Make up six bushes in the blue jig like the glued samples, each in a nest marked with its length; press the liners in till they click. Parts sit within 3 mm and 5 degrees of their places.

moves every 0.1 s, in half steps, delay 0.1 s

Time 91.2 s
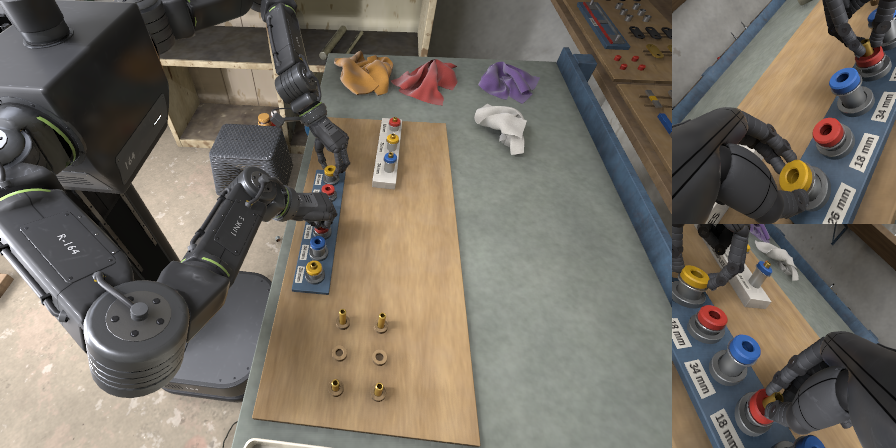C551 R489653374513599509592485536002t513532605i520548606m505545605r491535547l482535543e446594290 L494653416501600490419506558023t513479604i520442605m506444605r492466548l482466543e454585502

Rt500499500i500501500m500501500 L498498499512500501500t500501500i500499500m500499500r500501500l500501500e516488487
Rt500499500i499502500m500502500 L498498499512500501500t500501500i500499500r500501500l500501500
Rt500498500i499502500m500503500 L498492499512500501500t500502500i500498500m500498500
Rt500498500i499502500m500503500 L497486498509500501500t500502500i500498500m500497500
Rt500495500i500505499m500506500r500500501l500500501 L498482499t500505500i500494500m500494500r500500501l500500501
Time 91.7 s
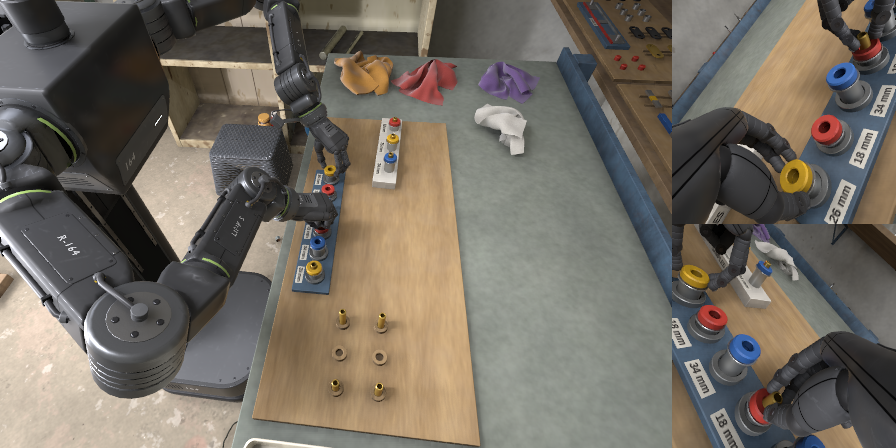C551 R489653374513599509592485536007t513529605i520551607m505547605r491535547l482535543e446594290 L494653416500600498419501559028t513481605i520440606m505442605r492466548l482466543e456583500

Rt500490500i500509499m500511500r500498503l501498502 L496482499t500505500m500494500l501501502
Rm500510500r500499505l500498504 L486486507m500495500r500500504l501501504
Rr500499503l500499503 L474492514
Rr500500502l500500502 L469498518
Rr500500502l501500501 L470502516r500500502l500500501
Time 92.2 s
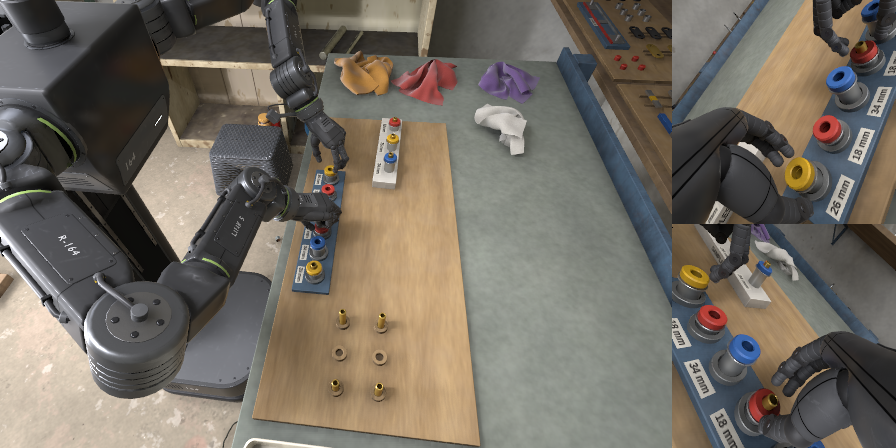C551 R489653374513599509592485536027t512520605i520560606m505559605r491534551l482533546e446594290 L492650417500600500419500558039t513486605i520435606m505435605r492466551l482467547e455582501

Ri500499500l501500501 L481508511l500500501
Rr500500502l500500501 L489514505r500500502l500500501
Rr500500502l500500501 L496514499r500500502l500500501
Rl500500501 L498514499l500500502
Rr500500502l500500501 Lr500500502
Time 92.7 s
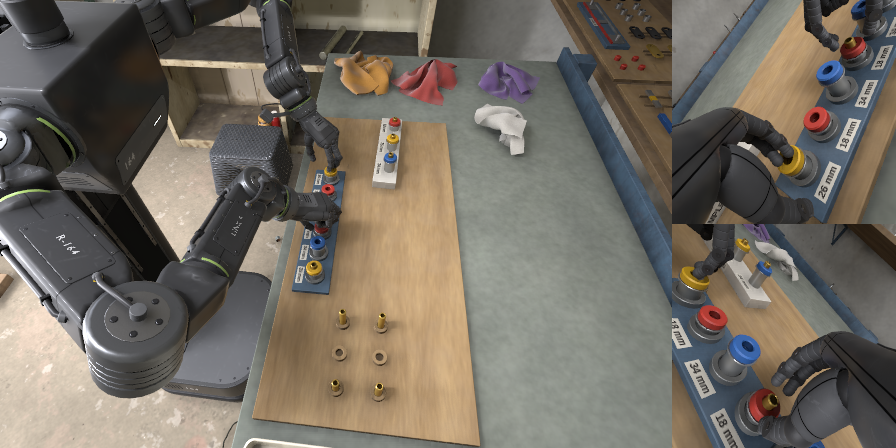C551 R488653374513599509592485536027t512519605i520559606m505559605r491534554l482533548e446594290 L488651420501600499419501558039t513487605i520435606m505435605r492466554l482467548e452583503

Rl500500501
Rl500500501
R500500500 Lm500499501
hold
Li500499500
Lm500498501
R500492500 L498502496t500495500i500505500m500504501e511492491
R500480500e500492500 L499482490i500504500e512480489
